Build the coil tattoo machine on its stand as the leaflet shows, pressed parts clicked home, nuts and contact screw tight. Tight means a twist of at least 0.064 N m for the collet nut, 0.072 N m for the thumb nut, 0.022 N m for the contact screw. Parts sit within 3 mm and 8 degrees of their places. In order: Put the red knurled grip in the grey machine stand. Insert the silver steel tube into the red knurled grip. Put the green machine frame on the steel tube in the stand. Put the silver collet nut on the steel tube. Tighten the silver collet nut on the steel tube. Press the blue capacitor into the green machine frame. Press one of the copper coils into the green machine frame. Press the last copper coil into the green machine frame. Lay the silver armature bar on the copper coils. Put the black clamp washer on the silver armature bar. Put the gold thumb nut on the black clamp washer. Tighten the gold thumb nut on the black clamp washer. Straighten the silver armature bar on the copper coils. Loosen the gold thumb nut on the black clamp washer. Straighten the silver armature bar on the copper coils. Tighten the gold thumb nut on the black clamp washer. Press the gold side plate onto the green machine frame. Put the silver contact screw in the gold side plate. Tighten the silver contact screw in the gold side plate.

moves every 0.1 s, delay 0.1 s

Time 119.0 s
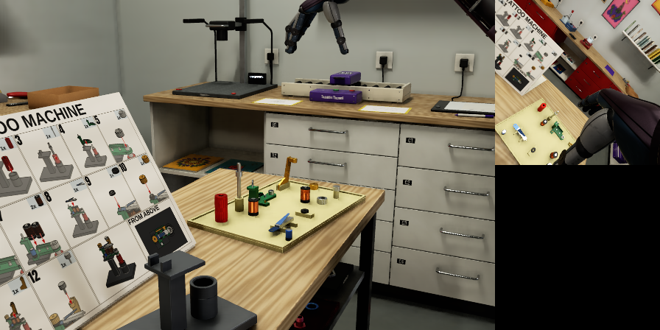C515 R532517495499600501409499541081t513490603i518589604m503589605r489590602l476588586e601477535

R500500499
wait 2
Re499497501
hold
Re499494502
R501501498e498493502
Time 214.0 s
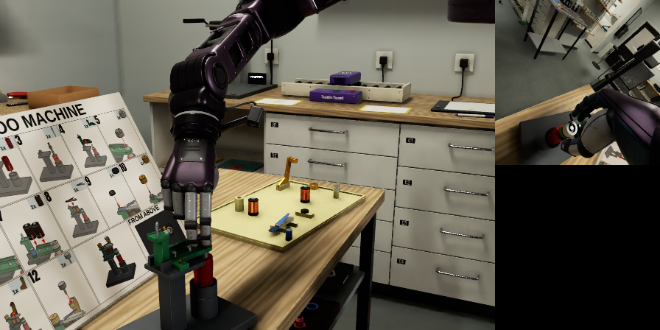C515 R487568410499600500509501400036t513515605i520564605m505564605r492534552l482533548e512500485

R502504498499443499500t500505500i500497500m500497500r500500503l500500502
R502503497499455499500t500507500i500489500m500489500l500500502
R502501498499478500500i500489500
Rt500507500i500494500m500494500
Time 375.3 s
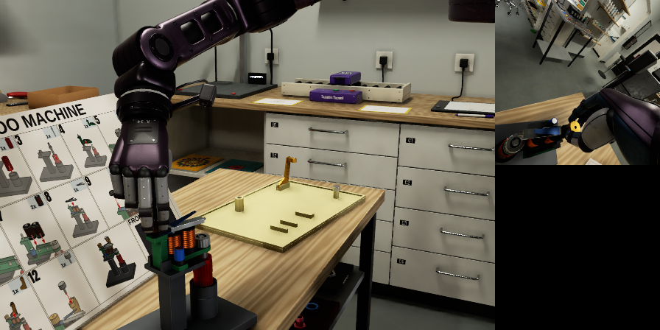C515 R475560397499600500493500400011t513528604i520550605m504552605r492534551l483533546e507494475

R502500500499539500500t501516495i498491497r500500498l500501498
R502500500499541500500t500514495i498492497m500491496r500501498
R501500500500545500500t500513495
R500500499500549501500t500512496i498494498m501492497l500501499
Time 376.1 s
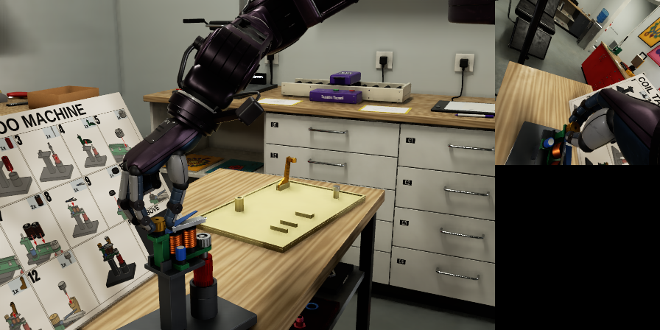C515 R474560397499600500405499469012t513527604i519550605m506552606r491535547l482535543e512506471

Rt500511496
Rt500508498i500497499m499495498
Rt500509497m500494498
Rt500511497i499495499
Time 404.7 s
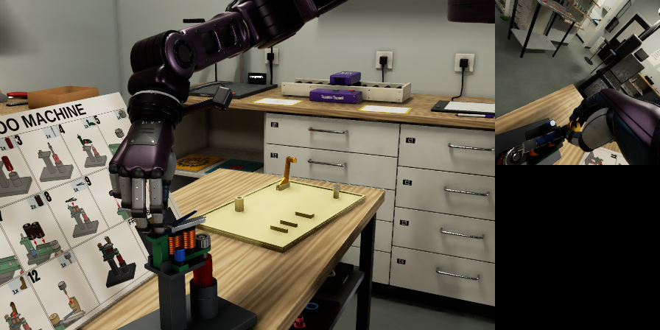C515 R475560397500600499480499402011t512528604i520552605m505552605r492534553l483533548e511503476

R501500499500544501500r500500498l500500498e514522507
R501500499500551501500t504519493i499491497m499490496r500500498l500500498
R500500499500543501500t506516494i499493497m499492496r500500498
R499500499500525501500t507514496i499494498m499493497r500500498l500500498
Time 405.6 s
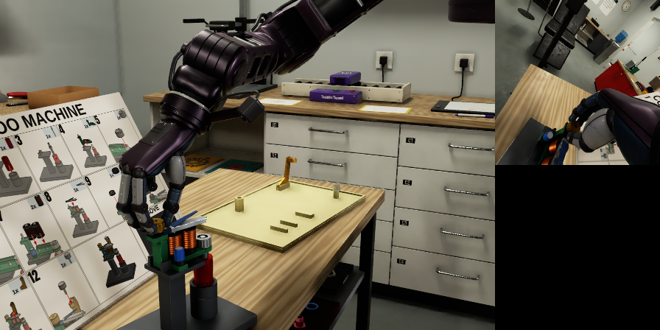C515 R475560397499600500422499437012t510527604i521551604m505553605r492535548l482534543e518513475

R500499500t499499500i500501500m500501500r501499501l500499501
R500497500500483499500t498497500i500503500m500503500
R501496500501459499500t499496500i500505500m500505500
R500497500500449500500t501490500i500510500m500509500r500500503l500500502
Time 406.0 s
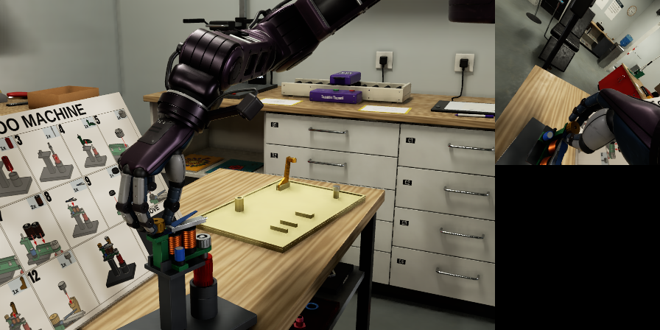C515 R475560397500600501439500421018t509524604i521554605m505556605r492534549l482533544e515509477

R500501499499450500500t502492500m500506500r499500503l500500503
R499502498499461500500t503505500i499497500m500495500r499500506l500500505e489485489
R500500497499478500500t502507500m500490500e494491491
Rt502506500i499491500m500495500
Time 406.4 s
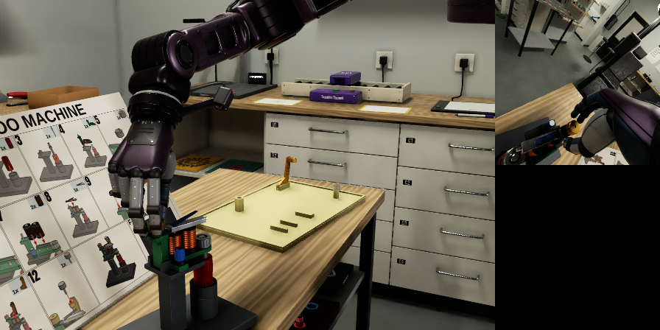C515 R474560397499600500488499401020t512523604i520556605m505556605r492534554l482533549e511502474

Rt501504500i500496500m500495500
Rt501502499i500501500m500499499
Rt501510497i499498499m500495498r500500499l500500499
Rt502518494i499493497m499492496r500500497l501500498
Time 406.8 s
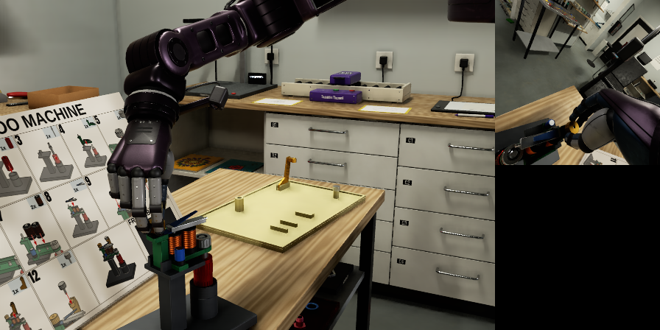C515 R474560397500600499489499401015t512525604i520554605m505552605r492534555l482533549e511502474

Rt502521492i499490497m499490496
R502500499500508500500l501501498
R503500498500526500500t503520493i498489497r500500498l500500498e510517509
R503500498500542500500r500500498e518528508
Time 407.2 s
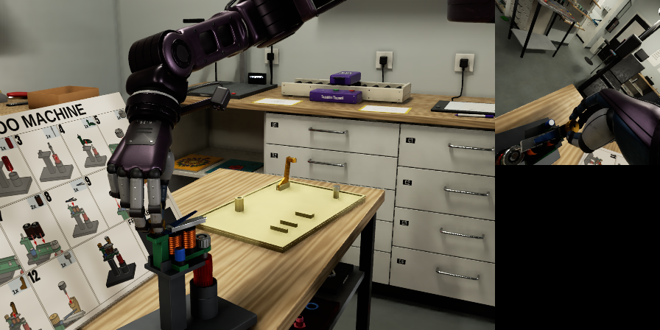C515 R475560397500600500475500403011t510528603i520552605m504550604r492534552l482534547e512504476

R502500498500551501500t505520492m500491496r500500498l500500498e520531501
R501499498500546501500t508520492i498491497r500500498
R500499498500527501500t509519493m500491496r500500498l500501498
Rt511517494i498493497m500492497r500501498
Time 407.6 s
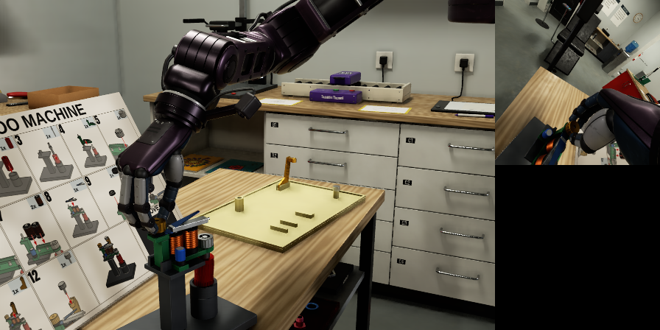C515 R475560397499600500427499432010t506528603i520551605m504550604r492534550l482534545e518514475

R500500498500502500500t512516494l500501498
Rt512516495m500493498r500501499
Rt512515495i499493498m500494497r500501499l500501499
Rt507511497i499495499m500496498
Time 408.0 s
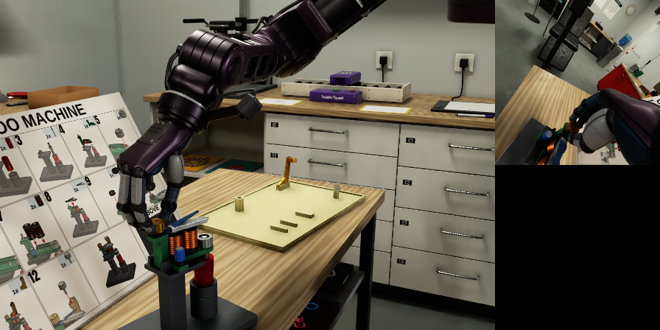C515 R474560397499600500425499433011t510527604i520551605m504551605r492535548l482535543e518514475

Rt500503499i500499499m500499499r500500501
Rt497499500i500502500m500501500r500499501l500499501
Rt498497500i500504500m500503500
Rt499496500i500505500m500504500
Ri500503500
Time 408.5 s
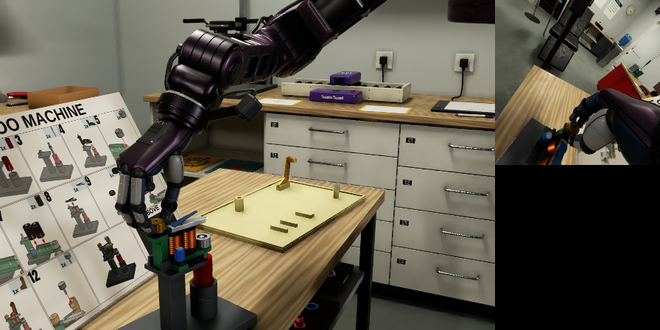C515 R474560397499600500425499433016t507525604i520554605m504553605r492534549l482534544e518514475

Rt501497500i500501500m500503500
Rt503498500i500501500m500502500r500500502l500500502
Rt504499501i500501501m501502501r500500505l500499503
Rt504499501
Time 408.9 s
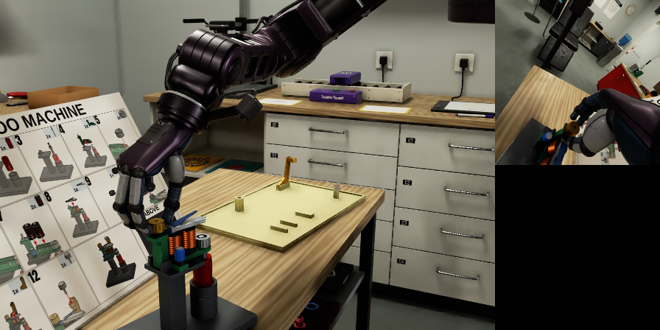C515 R474560397499600500425499433023t509521604i520556605m504556605r492534550l481534545e518514475

Rl501498503
Ri500501500r500500502l501499502
Rt501499500
R501499500t501499500l500500501
R501492500t501499500
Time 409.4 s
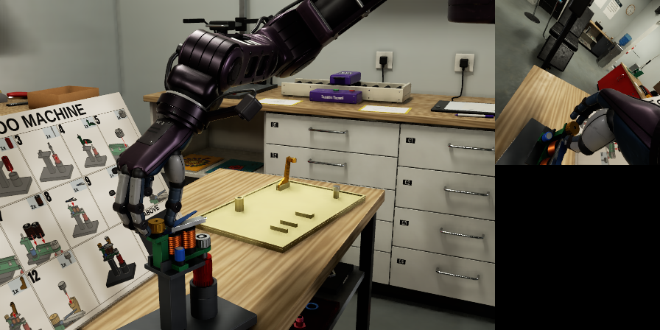C515 R474560397499600500425499433024t512521604i520558605m505558606r492534554l482532548e518514475

R500482500t501497500i500501500m500502500
R501479501500501500500i500502500m500503500r500500501l500501501
R502484501500502500500
R502487501500508500500
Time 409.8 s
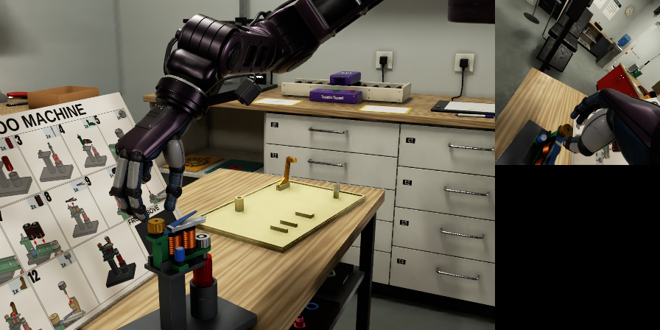C515 R474554397499600500425499434028t513519604i520559605m505560606r492534555l482532549e517512476

R503489502501515500500
R504490502501519500500e498498496
R505492502500520500500e494492497
R505493502500520501500e491488497
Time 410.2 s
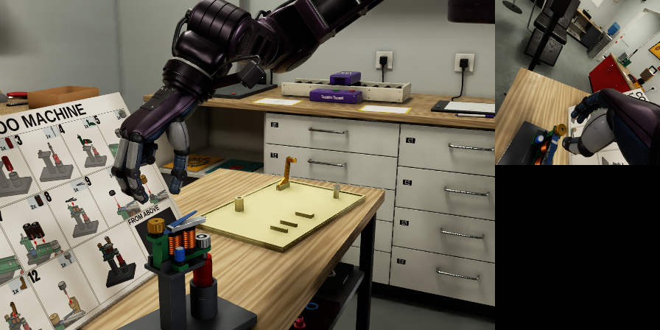C515 R475550398499600500413500451030t513518604i520560605m505561606r492534556l482533550e516511475

R506493502500520500500e486479497
R507493503500520500500e476458496
R506494504501520500500e471442492
R505496506501520499500e474439486
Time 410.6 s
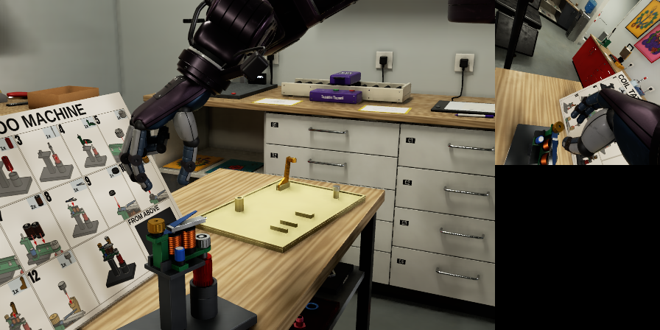C515 R477547400499600500403499477030t513518604i520560605m505561606r492534556l482533550e508496473

R505496506500521499500e481443480
R506497506500520499500e487450477
R506498506501519500500e492459476
R507501506501519500500e496469475
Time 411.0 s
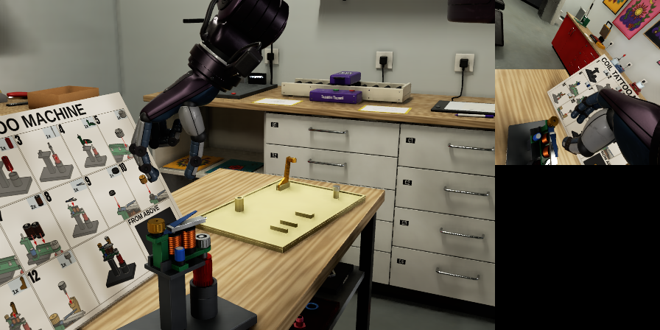C515 R479546403499600500400499505030t513518604i520560605m505561606r492534556l482533550e502476465

R507502505500520500500e499475475
R506504504500520499500e500481474
R505506503501520499500e502486474
R505507502501520500500
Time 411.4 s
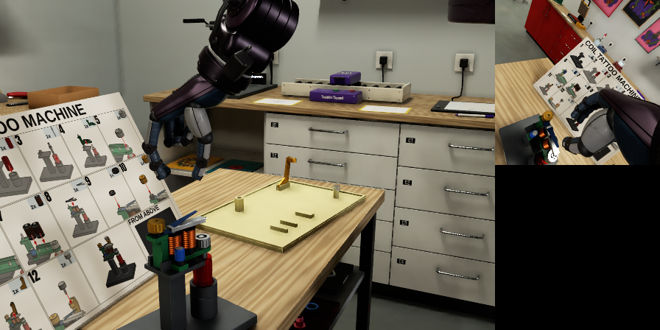C515 R481548405500600501405499532030t513518604i520560605m505561606r492534556l482533550e502468455

R504507501500520500500e503494476
R504509501500520500500e504497476
R502508501500521500500e504498478
R502511501501517500500e504505484
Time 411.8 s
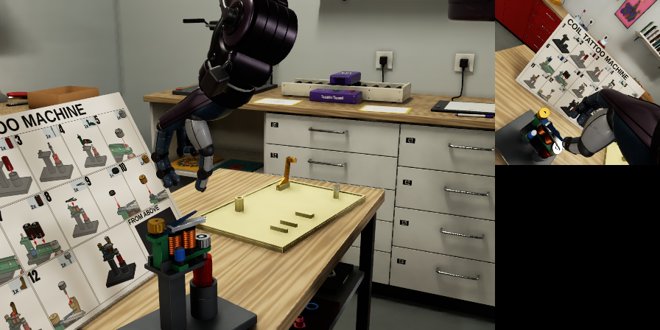C515 R482551406500600501418499558030t513518604i520560605m505561606r492534556l482533550e503466446

R502515501501511500500e503511489
R502517501500506500500
R502517500
R502516500
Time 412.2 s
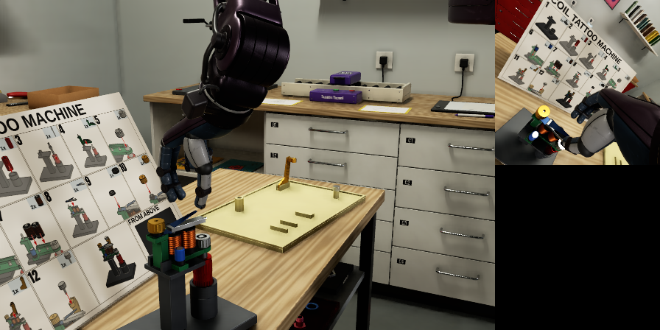C515 R482557407500600501428499569030t513518604i520560605m505561606r492534556l482533550e504472443

R502515500
R501510500e501512502
hold
hold
